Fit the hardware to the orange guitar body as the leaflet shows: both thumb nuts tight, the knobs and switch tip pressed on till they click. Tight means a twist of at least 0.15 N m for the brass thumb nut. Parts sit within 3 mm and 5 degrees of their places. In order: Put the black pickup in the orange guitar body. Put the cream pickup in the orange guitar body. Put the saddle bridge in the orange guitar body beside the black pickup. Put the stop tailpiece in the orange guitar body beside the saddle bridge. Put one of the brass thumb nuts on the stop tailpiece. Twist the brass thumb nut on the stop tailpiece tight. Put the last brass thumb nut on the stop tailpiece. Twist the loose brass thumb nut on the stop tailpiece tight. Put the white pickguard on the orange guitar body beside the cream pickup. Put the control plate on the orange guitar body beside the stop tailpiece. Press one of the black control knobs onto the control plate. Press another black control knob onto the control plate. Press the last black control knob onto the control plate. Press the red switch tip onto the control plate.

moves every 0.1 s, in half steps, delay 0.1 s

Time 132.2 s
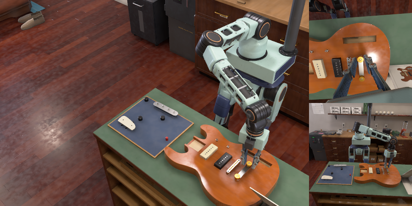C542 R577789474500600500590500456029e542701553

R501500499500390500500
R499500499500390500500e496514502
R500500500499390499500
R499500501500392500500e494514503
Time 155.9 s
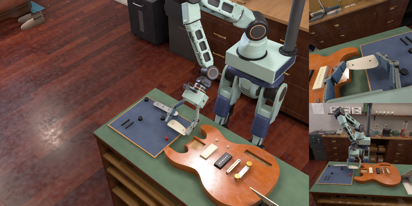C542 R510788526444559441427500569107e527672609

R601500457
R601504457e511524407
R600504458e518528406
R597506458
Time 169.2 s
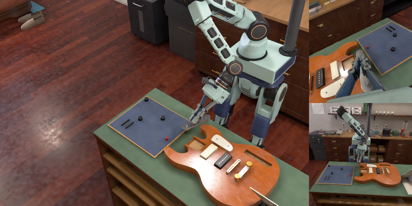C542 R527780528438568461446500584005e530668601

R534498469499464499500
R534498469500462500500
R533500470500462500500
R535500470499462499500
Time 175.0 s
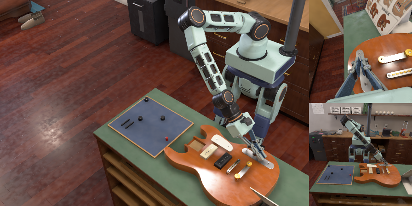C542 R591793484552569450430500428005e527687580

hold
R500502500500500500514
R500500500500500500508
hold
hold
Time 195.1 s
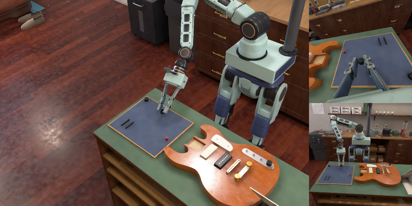C542 R491791561456560433416500555021e539694675

hold
R505498488e492494488
R514496475e485490478
R530492455500498500500
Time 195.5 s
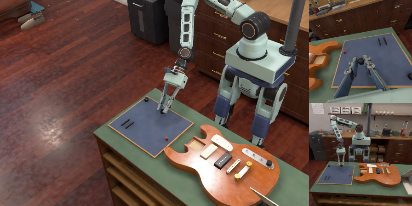C542 R492791559456560433416500555021e537694673

R546490437500494500500
R559488426500490500500
R570490420500484500500
R575490420500478500500
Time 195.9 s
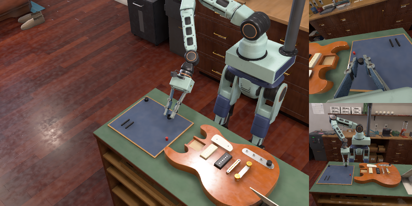C542 R501789547459560431414500551021e532693665

R577492424500474500500
R578492425499472499500
R583492427499472499500
R583494429500472500500e475492432
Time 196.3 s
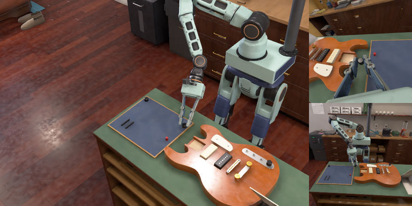C542 R518787530472560425406500535021e525692652

R583496432500474500500e477492428
R585496434500474500500
R587496436500472500500
R588498439500472500500
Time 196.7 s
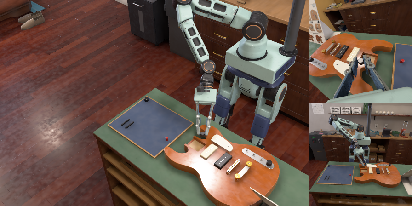C542 R539786513490560421401499512021e519691632

R588498439499474499500
R590498439499474499500
R592500443500474500500
R595502446500474500500
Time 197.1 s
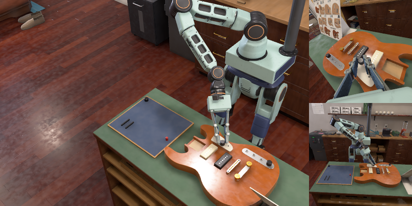C542 R556785501504560420400500495021e517692619

R594502450500476500500
R591504456500480500500
R589504462500486500500e516504417
R574506472
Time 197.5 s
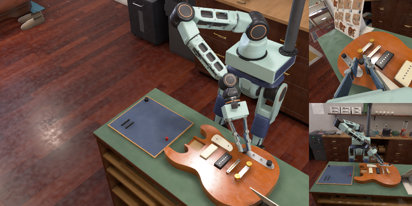C542 R579786489519560422403500476021e519694595

R559506483500498500500
R539506492
R523504499
R511502499
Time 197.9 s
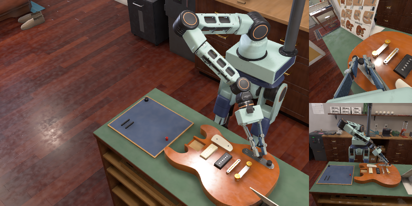C542 R590787485520560423403500474021e521696587

hold
hold
hold
hold
hold
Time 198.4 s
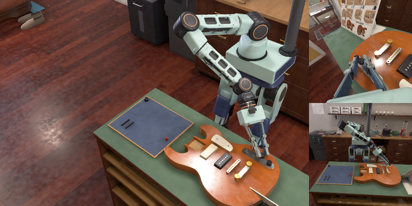C542 R592788485520560423403500474021e521696586

hold
R500502500
R499506499
R499508499
R500508500
R500508500
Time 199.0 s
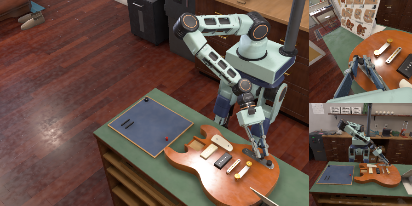C542 R591789485520560423403500474021e521697586

R500510500
R500510500
R500508500
R500510500
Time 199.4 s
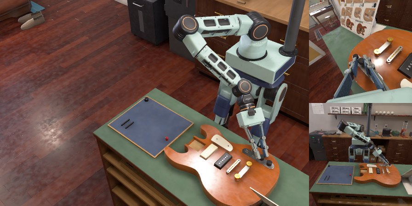C542 R591790485521560423403500474021e521699586

R500514500
R500512500
R500508500
R500510500
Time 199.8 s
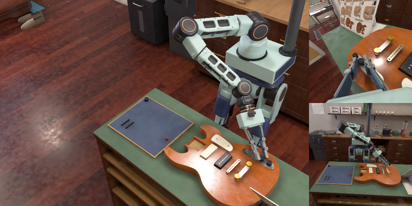C542 R591792485520560423403500474021e520702586

hold
hold
R499504499503500500515
R499500499503500500509
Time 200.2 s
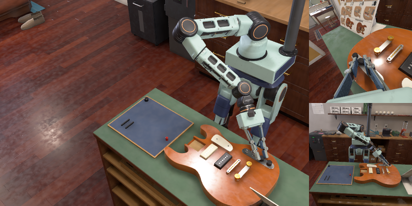C542 R591792485520560422403500474021e520702586

hold
hold
hold
hold
hold
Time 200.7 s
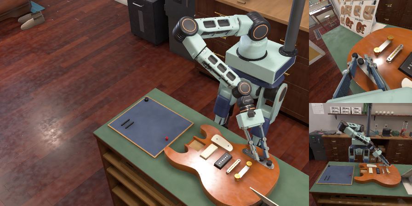C542 R591792485520560423403500474030e520701585

R500488500
R499474501500500500522
R493470507
R482472514
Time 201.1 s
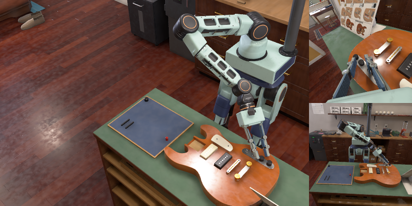C542 R591789486520561423403500474036e521698586

R458478529500502500500
R436486544500506500500
R422490556499510499500
R415492564499514499500
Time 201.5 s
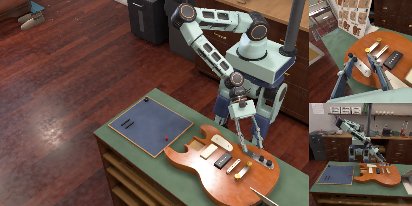C542 R580784493518561422403500477052e519692598

R413494567500518500500
R411496565500522500500
R411500565500526500500e509488592
R414500565500528500500e514488586
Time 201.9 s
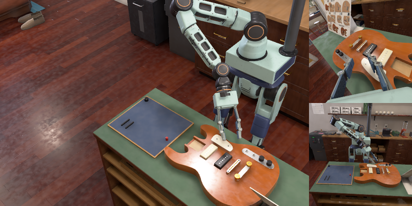C542 R561783508507560420400500492052e518691622

R413500567501528501500e518494587
R413500567501528501500e523496585
R416500569500528500500e528496582
R416502569500528500500e532496578
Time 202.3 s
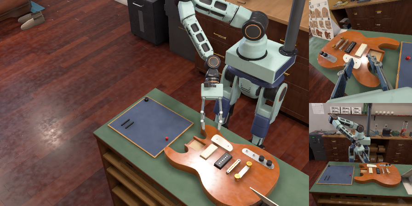C542 R542783523489560421401500513052e522689642

R416502569500528500500
R416502572500528500500
R419502572500528500500
R417504573501530501500
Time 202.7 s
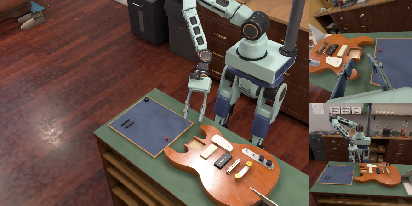C542 R523784539473560425406500534052e530688659

R419506575501530501500
R420506576500528500500
R422504577500528500500
R420504579500530500500
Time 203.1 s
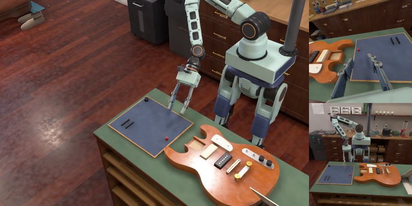C542 R505785556458560432415500553052e538689671

R426506579500528500500e531498531
R428508583501528501500e528498526
R432508587501524501500e533502530
R436508588500522500500e536504532
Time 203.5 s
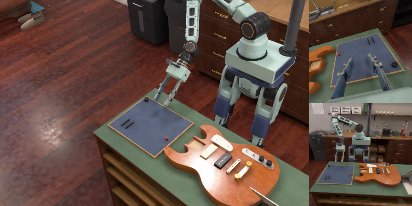C542 R489786574444560443428500570052e546688679

R443510589500516500500e537508534
R455512586500512500500e539510535
R470510575e537510528
R482508559501504501500
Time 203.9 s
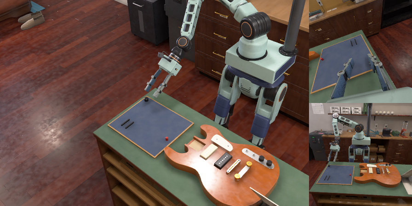C542 R478788593439560449436501577052e554690686

R491506540501502501500
R497504524
R499502510
hold
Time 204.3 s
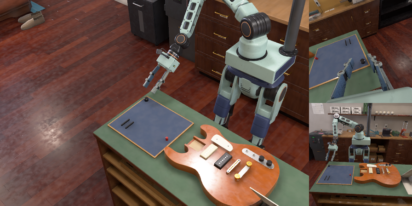C542 R476789601438560450437500578052e560692690

hold
R500500500
hold
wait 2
R493504493500500500484
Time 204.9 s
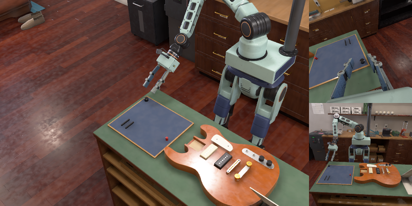C542 R476789601438560450437500578052e560692691

R484510485
R476524481
R476538481
R485544487
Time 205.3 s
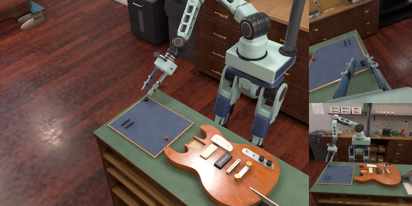C542 R471794597438560450437500578036e554697688

R496542496
R500532500
R501520501
R500510500
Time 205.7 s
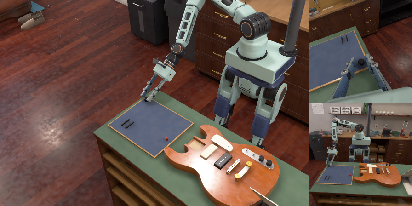C542 R471801596438560450437500578036e552703689

hold
hold
R500498500500500500475
hold
hold
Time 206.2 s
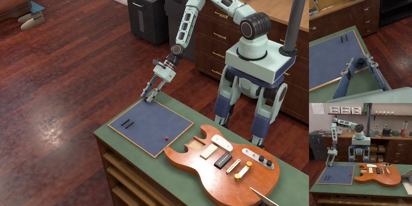C542 R471802596438560450437500578036e551704689

hold
hold
hold
hold
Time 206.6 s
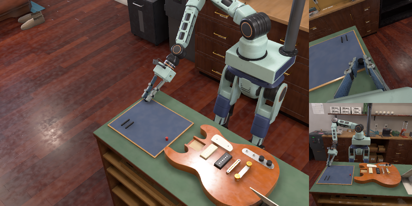C542 R471802597438560450437500578021e552704689

R500490500
R500476500
R500460500
R500452500
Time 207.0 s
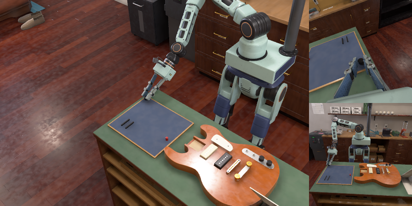C542 R471798597438560450437500578021e552702689

R500462500
R500474500
hold
R500498500
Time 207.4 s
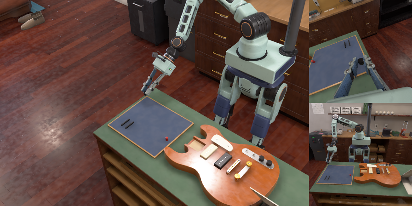C542 R471791597438560450437500578021e554693687

R500500500
hold
R501500499
R505498488
R513496474
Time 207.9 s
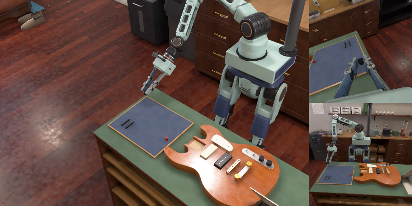C542 R471791596438560450437500578021e554693687

R529494450500498500500
R545492430500494500500
R555490418500490500500
R565490413500484500500e464488465
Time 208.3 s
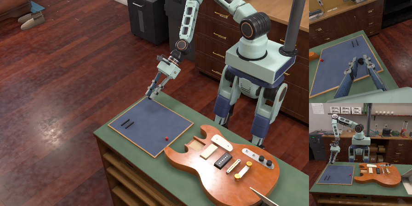C542 R479789584439560448435500576021e550692684

R569492414500478500500
R572492414499472499500
R574492416499470499500
R577494416500470500500
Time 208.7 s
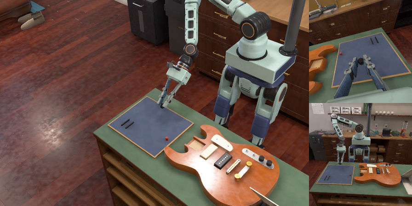C542 R494787565450560438423500563021e543691677

R577496418500472500500
R578496420500472500500
R580496421500470500500
R581496422499470499500
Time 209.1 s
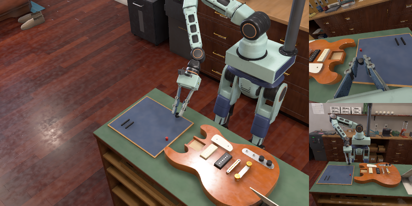C542 R511786547463560429411499545021e535691668

R583496424499470499500
R583496424500470500500e464494430
R584498425500472500500
R583498427500472500500
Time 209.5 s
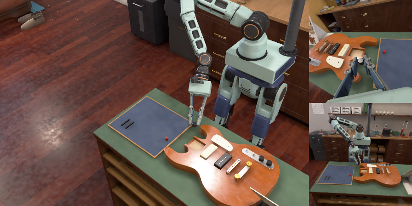C542 R529786530480560423403500524021e526691655

R584498428500470500500
R584500431500470500500
R587500433499472499500
R589500435499472499500
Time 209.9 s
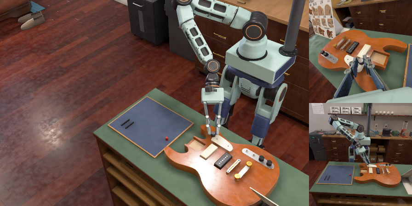C542 R548785514498560420400500502021e520691637

R590502436500474500500
R592504437500476500500
R591504442500482500500e501502395
R585506450500488500500e505504402
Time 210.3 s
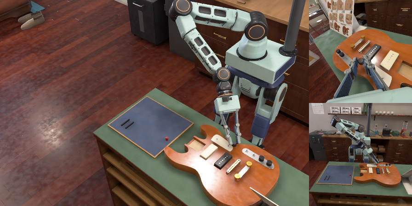C542 R570786499514560421402500483021e517693610

R573506461500492500500e506512422
R557506473
R538504485
R525504493
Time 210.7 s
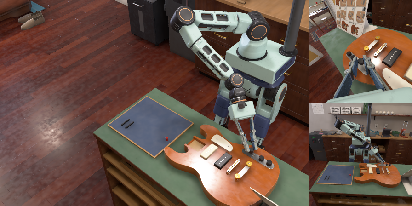C542 R583787492517560422402500479021e518695598

R511502497
hold
R500500500
hold
hold
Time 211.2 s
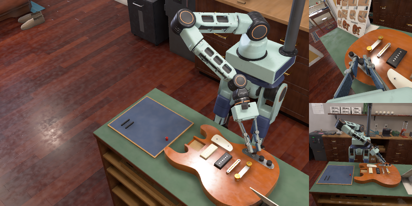C542 R585788492517560422402500479021e519697595

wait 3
R500504500
R500506500
R500506500
R500506500
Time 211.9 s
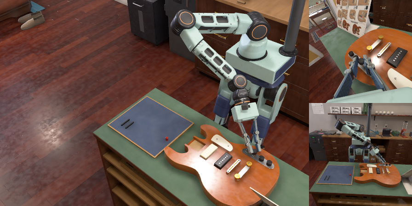C542 R585789492517560422402500479021e518698595

R500508500
R499510501
R499510501
R500508500
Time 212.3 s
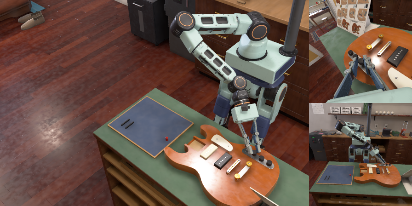C542 R585791492517560422402500479021e518700594

R500508500
R500510500
R500510500
R500508500
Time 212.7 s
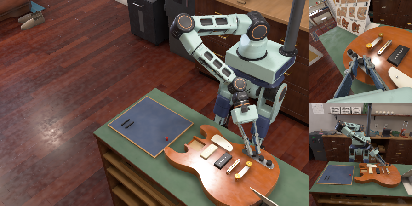C542 R585792492517560421402500479021e517702594

hold
R500506500503500500500
hold
hold
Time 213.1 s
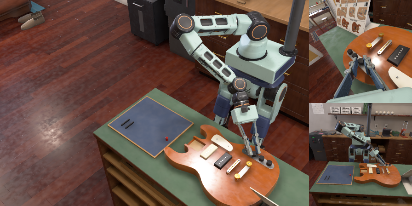C542 R585792492517560422402500479021e517702594

R500504500503502500515
R500500500503500500509
hold
R500498500500500500500
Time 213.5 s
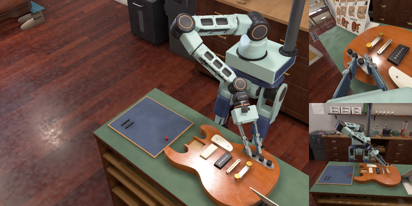C542 R585792492517561422402500479030e518701594

hold
hold
R500488500
R500476500
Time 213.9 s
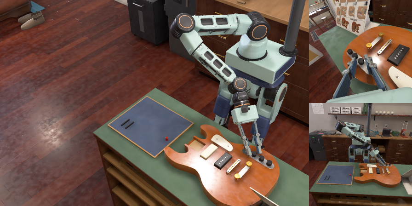C542 R585792492517561422402500479030e518701594

R494470503
R486470506500500500522
R464476516500502500500
R443482527500506500500
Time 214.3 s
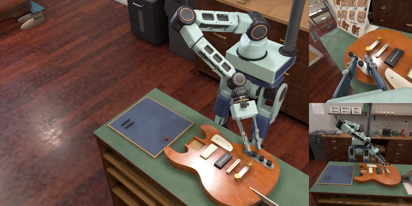C542 R581785493516561422402500480038e519693599

R423488538500514500500
R411492541503520500500
R407496543504524501500
R407498543504528501500
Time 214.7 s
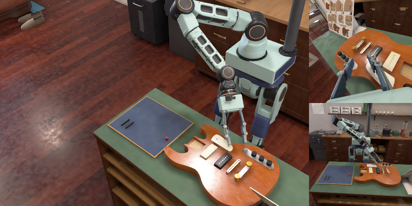C542 R565783501507562422400500491052e518689612

R406500544503530500500
R406502544504530498500e512478549
R406504544506530500500
R406506544506530500500
